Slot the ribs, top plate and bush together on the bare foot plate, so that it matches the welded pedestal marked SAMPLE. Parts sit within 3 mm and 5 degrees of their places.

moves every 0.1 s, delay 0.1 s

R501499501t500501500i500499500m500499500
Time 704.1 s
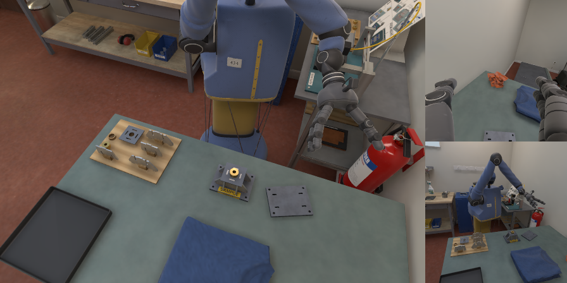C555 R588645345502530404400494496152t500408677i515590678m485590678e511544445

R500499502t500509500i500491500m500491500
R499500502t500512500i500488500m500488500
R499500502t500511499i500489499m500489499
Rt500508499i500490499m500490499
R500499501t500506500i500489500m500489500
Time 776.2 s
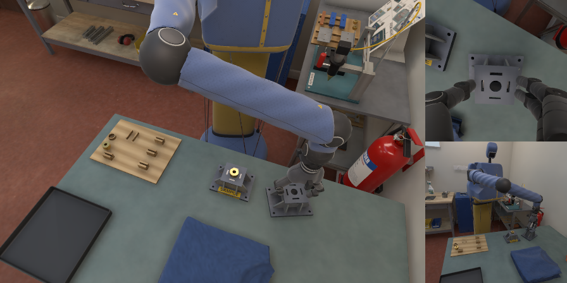C555 R572716344502600500600498502078t500448676i515548678m485549678e473590369

hold
hold
R502502501500499501500
R502504501
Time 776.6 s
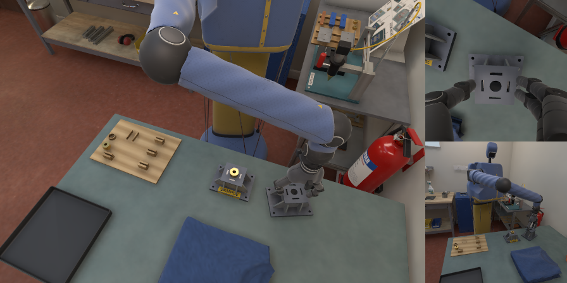C555 R572716344502600500600498502078t500448676i515548678m485549678e473590369

R502504501
R501503501
hold
hold
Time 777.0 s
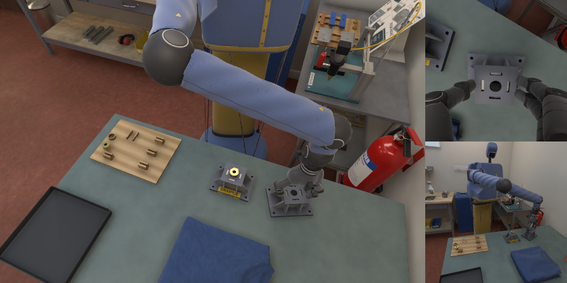C555 R573718344501600500600499503078t500448676i515548678m485549678e475591369

hold
R500500500
R499500500
R499500500
R499500500
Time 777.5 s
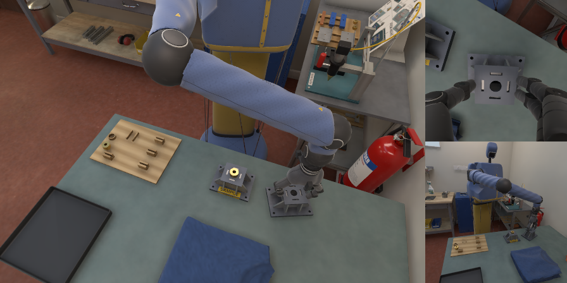C555 R572719343501600500600499503078t500448676i515548678m485549678e474591369

hold
R501499502
R502499502
hold
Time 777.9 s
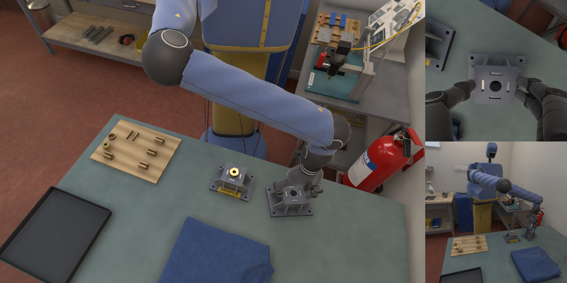C555 R572719343501600500600499503078t500448676i515548678m485549678e474591369

hold
hold
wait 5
R502500501499500499500
hold
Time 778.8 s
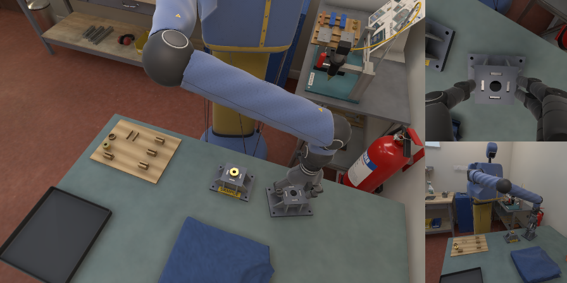C555 R572719344501600500600499503078t500448676i515548678m485549678e475592369

R501500501
hold
hold
hold
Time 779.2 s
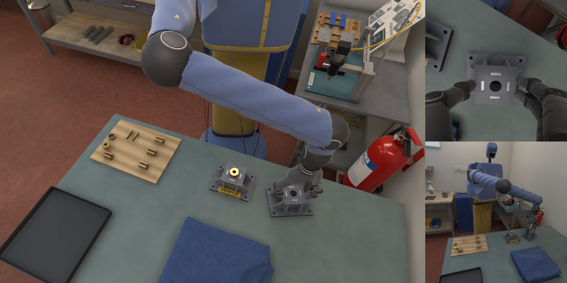C555 R573720343502600500600498503078t500448676i515548678m485548678e474592369

R501500501t500516499i500487499m500487499
Rt500501500i500500501m500500501
Rt500499500i500501500m500501500
Rt500498500i500502500m500502500
Rt500497500i500503500m500503500
Rt500493500i500509500m500508500
Rt500491500i500510500m500509500
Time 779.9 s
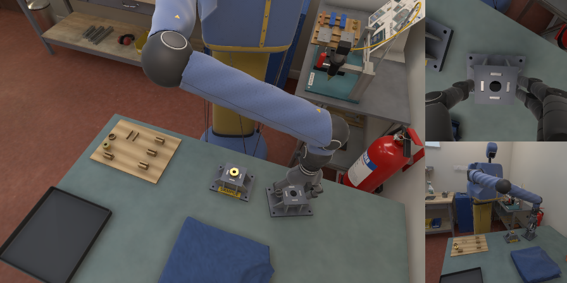C555 R573720343502600500600498503084t500445676i515551678m485551678e474592369

Rt500495500
hold
hold
R501497501
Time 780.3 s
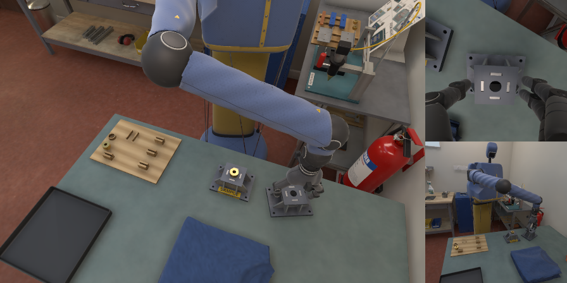C555 R573720343502600500600498503100t500438676i515560678m485560678e474592369

R501493501
R501489501
R501485501
R501486501
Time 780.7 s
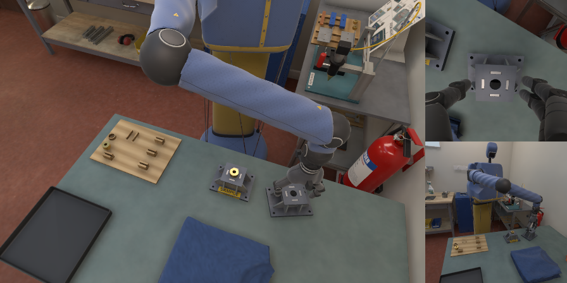C555 R573717343502600500600498503100t500438676i515561678m485560678e473591369

hold
hold
hold
hold
R494492503t500507500i500497500m500497500
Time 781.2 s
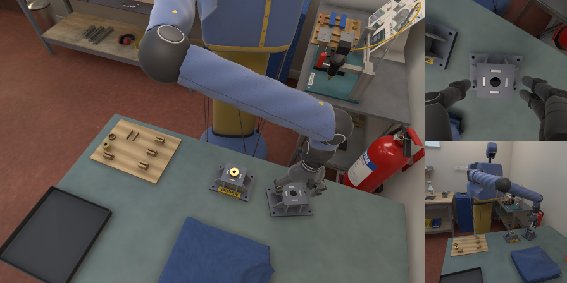C555 R573714343502600500600498503100t500438676i515561678m485560678e473589369

R485486507t500514500i500489500m500489500e484487501
R472485511i500489500m500489500
R460489514i500489500m500489500
R452492516t500509500i500488500m500488500
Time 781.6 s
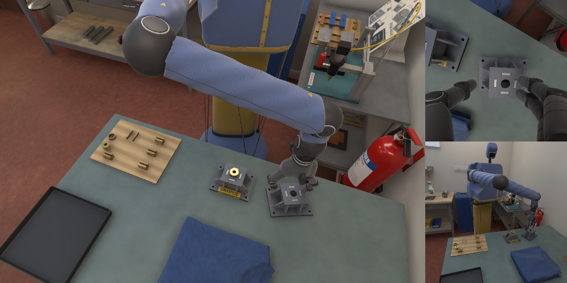C555 R564710347502600499600498503078t500450677i515551678m485550678e466585370

R450494517t500511500i500488500m500488500e451495509
R450495518t500503500i500498500m500498500e452494511
R451496518t500512498i500491498m500491498e451495513
R450496518t500502499i500498499m500498499e452497515
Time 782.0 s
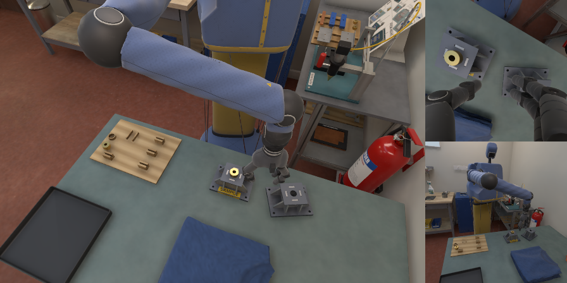C555 R541707354503600499600498503060t500459677i515541678m485541678e444582374

R450496517t500512497i500490498m500490498e452496517
R450497517t500498501i500499501m500500501e450497520
R450498518e451499522
R450498518e452499524
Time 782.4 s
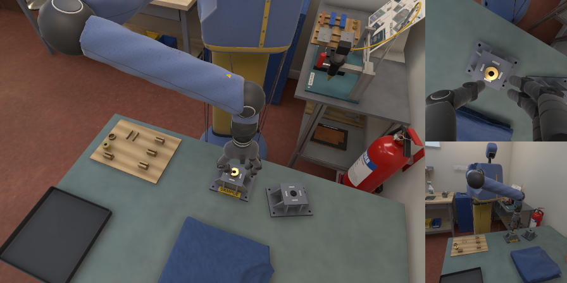C555 R519707361503600499600497503047t500466675i515535677m485535678e422580381

R450498517e453498526
R450499518e452500529
R450498518501500500500e453499532
R450499518e455501534
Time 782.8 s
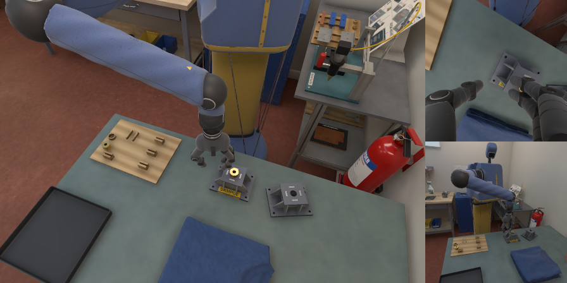C555 R497706369503600499600497503051t500462676i515536678m485536678e401579393

R450500517e456500536
R450500517
R450499518
R450500519
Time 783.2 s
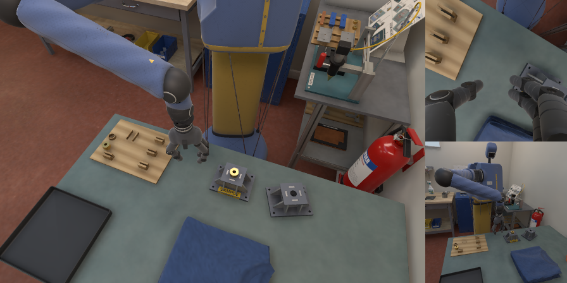C555 R474707376503600500600497503051t500462676i515536678m485536678e381578409

R450500518e462501545
R450501518
R451501517
R450501517
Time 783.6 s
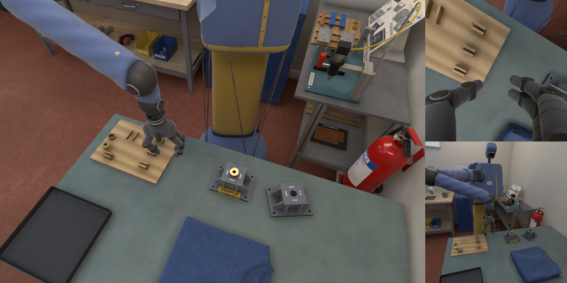C555 R452707384503600500600497503051t500462676i515536678m485536678e364579429

R450502517e471505551
R450502518e474504551
R450502518
R450503518
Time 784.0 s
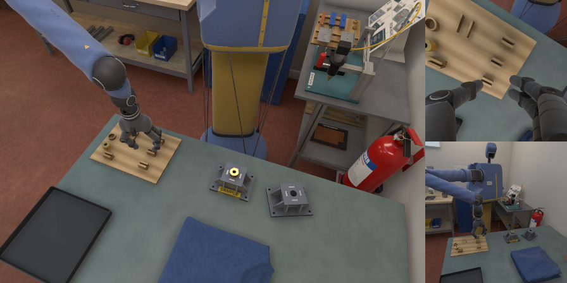C555 R429708391503600500600497503051t500462676i515536678m485536678e351582452

R450505518
R451504517500500500500
R451505517
R451507518
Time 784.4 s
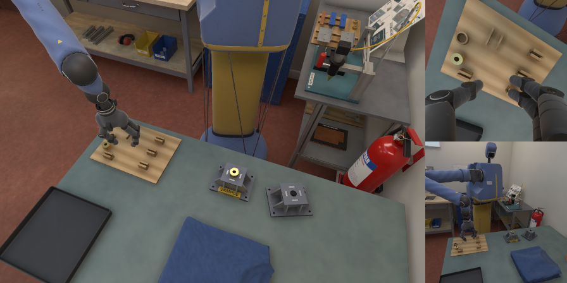C555 R407711398504600500600496503051t500462676i515536678m485536678e343586475

R452509517
R456512516
R463513513
R475514509500500501500
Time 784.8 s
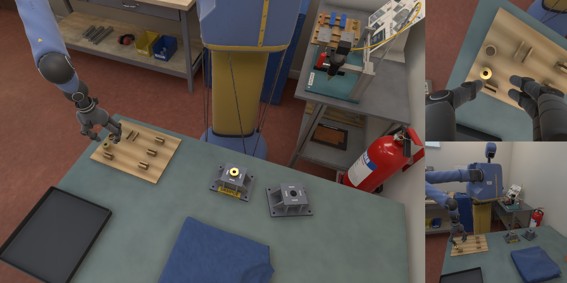C555 R386716405504600500600496503051t500462676i515536678m485536678e339591494

R488514505
R496509503
hold
hold
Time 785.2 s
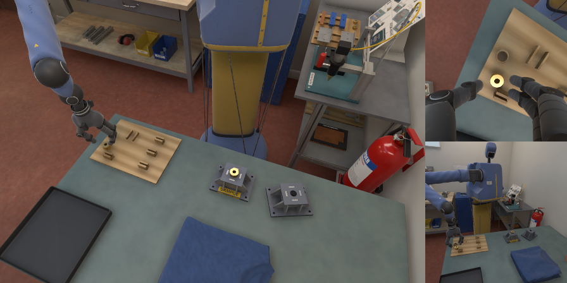C555 R381722407503600500600497503051t500462676i515536678m485536678e339592498

hold
hold
R501504499t500504500i500496500m500495500
R501510499t500505500i500495500
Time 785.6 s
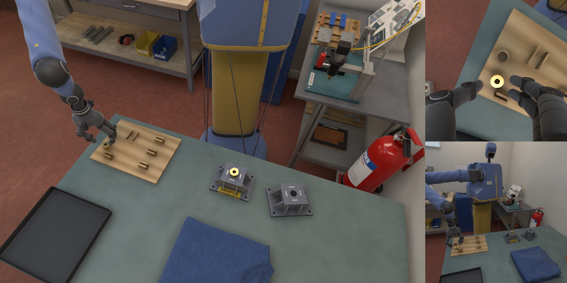C555 R381722407503600500600497503051t500462676i515536678m485536678e339592498

R501513499i500495500m500495500
R501513500t500505500i500495500m500495500
R502510501t500505500i500495500m500495500
R501506502i500495500m500495500
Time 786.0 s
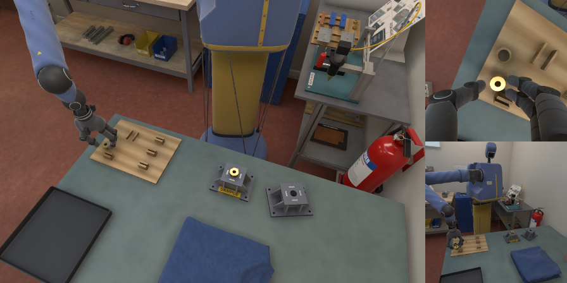C555 R381728406503600500600497503038t500469676i515530678m485530678e339593495

Rt500504500i500495500m500495500
R501499501t500504500i500495500m500495500
Rt500504500i500499500m500495500
Rt500504500i500501500m500495500
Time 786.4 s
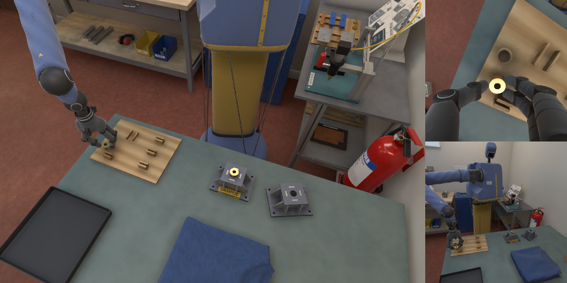C555 R381729406503600500600497503028t500474676i515525678m485524678e339593494

Rt500499500i500499500m500499500
Rt500509496i500491497m500492497
Rt500518493i500484495m500486495
Rt500517494i500487496m500487495
Rt500518493i500486495m500486495
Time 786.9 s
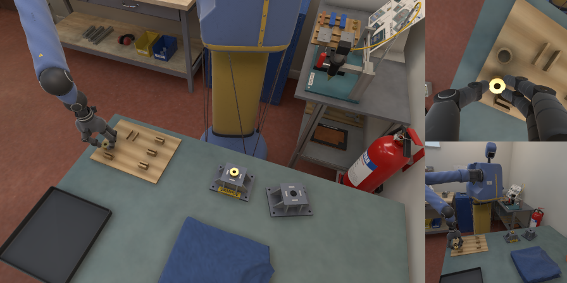C555 R381729406503600500600497503023t500476676i515523678m485521678e339593494

Rt500518493i500485495
R502496501t500519493m500485495
R503489501m500485494
R505481499t500520492i500484494
